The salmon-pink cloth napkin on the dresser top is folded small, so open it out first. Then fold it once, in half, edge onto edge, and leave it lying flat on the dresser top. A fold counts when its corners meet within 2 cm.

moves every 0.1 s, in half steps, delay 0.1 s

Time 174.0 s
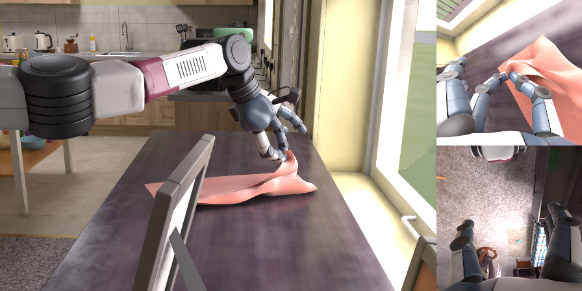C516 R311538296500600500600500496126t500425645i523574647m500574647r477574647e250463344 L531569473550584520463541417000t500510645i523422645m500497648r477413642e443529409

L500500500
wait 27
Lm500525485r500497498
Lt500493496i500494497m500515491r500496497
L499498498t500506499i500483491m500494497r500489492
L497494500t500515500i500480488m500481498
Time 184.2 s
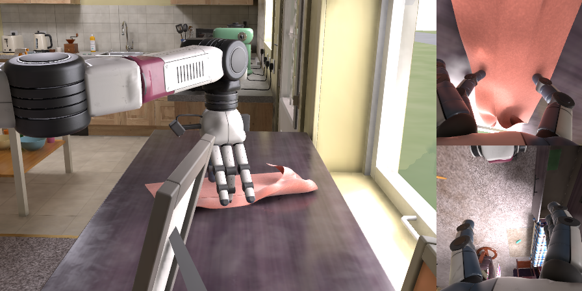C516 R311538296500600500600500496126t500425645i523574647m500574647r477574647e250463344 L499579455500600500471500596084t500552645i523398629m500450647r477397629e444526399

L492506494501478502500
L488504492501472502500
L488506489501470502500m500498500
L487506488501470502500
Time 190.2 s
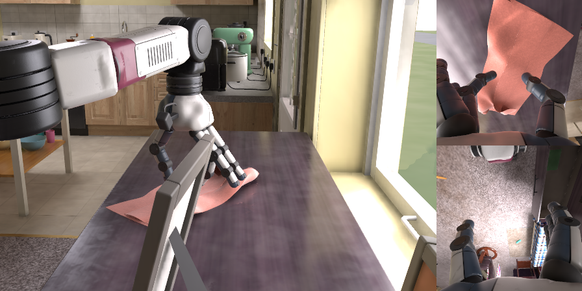C516 R311538296500600500600500496126t500425645i523574647m500574647r477574647e250463344 L484569442499600500407499538045t500532645i523399630m500469646r477403634e441521376

Lr500496496
L506492500500504500500
L514480504500512500500
L521472506500518500500r500494494
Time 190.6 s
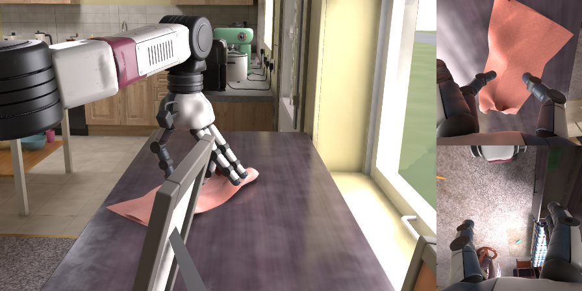C516 R311538296500600500600500496126t500425645i523574647m500574647r477574647e250463344 L485568442499600500408500540046t500533645i523397629m500469646r477402634e441521376

L524468506500522500500r500493494
L524470506499520498500
L521476506499516498500r500496496
L514484504499510498500r500499499
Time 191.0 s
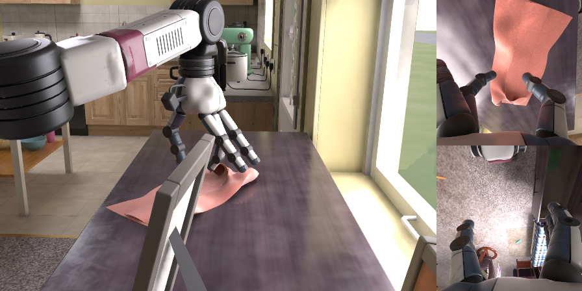C516 R311538296500600500600500496126t500425645i523574647m500574647r477574647e250463344 L489562443500600500415500552046t500533645i523398629m500469646r477397629e442521381

hold
hold
hold
L497504497500482500500t500508500m500491500
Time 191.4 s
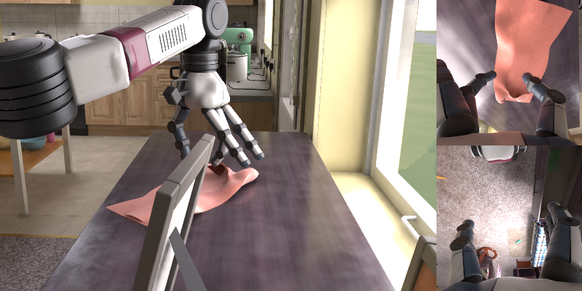C516 R311538296500600500600500496126t500425645i523574647m500574647r477574647e250463344 L491560444500600499416500555046t500533645i523398629m500469646r477397629e443522384

L492506494500464500500t500514500m500485500
L488508492503446500500
L485510492501434502500t500509500
L484512493500428500500
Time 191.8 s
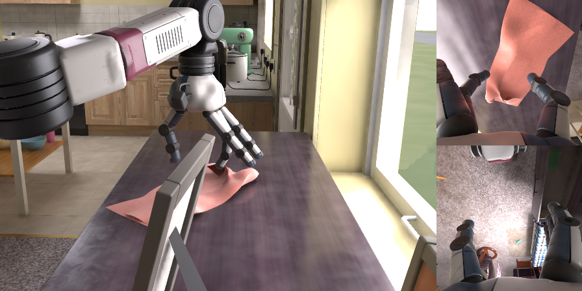C516 R311538296500600500600500496126t500425645i523574647m500574647r477574647e250463344 L489562443500600500404500528070t500544645i523398629m500456647r477397629e442521381

L485512492500428500500
L485512492500428500500
L485514492501428502500
L484518493501428502500
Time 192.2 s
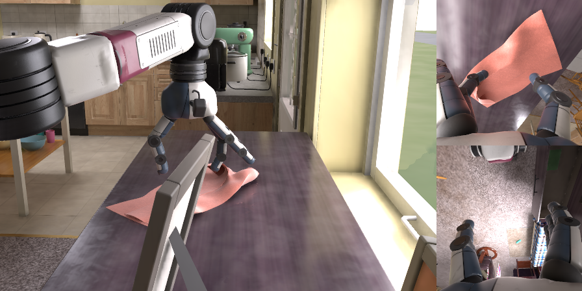C516 R311538296500600500600500496126t500425645i523574647m500574647r477574647e250463344 L486564441500600500403500475074t500546645i523398629m500455646r477397629e442521377

L484524493500430500500
L485528497500440500500
L487532498500450500500
L490530498500462500500
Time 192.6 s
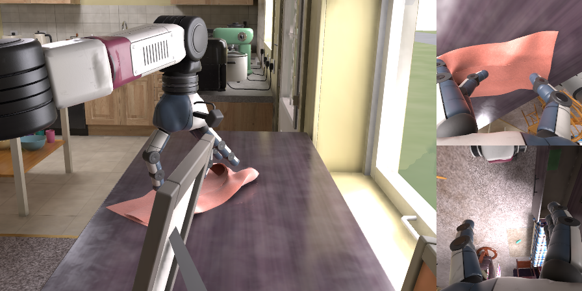C516 R311538296500600500600500496126t500425645i523574647m500574647r477574647e250463344 L482570440500600500425500434074t500547645i523398629m500455646r477397629e441520373

L492524499500472500500
L496512501500486500500
L498504501
hold
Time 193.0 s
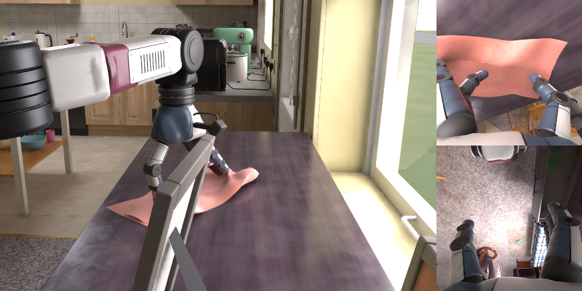C516 R311538296500600500600500496126t500425645i523574647m500574647r477574647e250463344 L481574440500600500438500422074t500547645i523398629m500455646r477397629e440520372

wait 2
L500504500
L498508501
L498510501
L498510501
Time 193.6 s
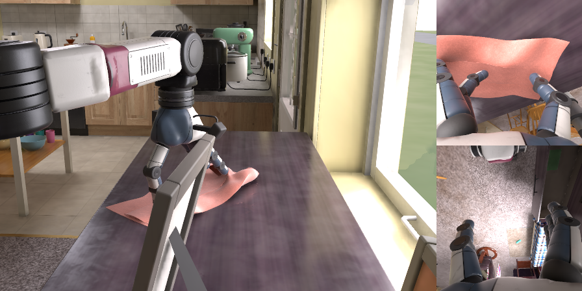C516 R311538296500600500600500496126t500425645i523574647m500574647r477574647e250463344 L481575440500600500437500422074t500547645i523398629m500455646r477397629e440520372

L497512503
L497512503
L498510501
L500508500
